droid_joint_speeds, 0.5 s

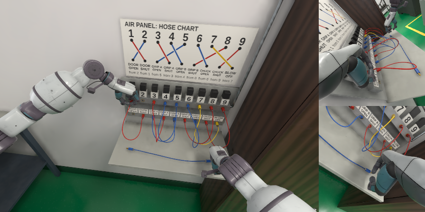R joints 74 49 -77 103 35 -52 39, 752 -182 40, 16 -11 -98, 91 41 11, 3, tips 24 42 133, 27 75 136, 8 54 93. L joints 59 50 -29 95 81 -72 -38, 755 311 215, 21 -3 -98, -49 86 -13, 0, tips 25 -48 134, 28 -65 136, 9 -54 92. Torso joints 537. Base. Camera 276 -102 708, 70 35 -63, 48 -88 4

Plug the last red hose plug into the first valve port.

[0.00, -0.01, 0.00, -0.01, 0.00, 0.00, -0.01, 0.98, 0.000, 0.000, 0.000, 0.000, 0.000, 0.000, 0.000, 0.000, 0.000, 0.05, -0.04, -0.01, -0.12, 0.01, -0.02, -0.08, 1.00, 0.000, -0.009, -0.007, 0.001, 0.006, -0.006, 0.000, 0.001, -0.010, 0.000, -0.001, 0.000, 0.000]
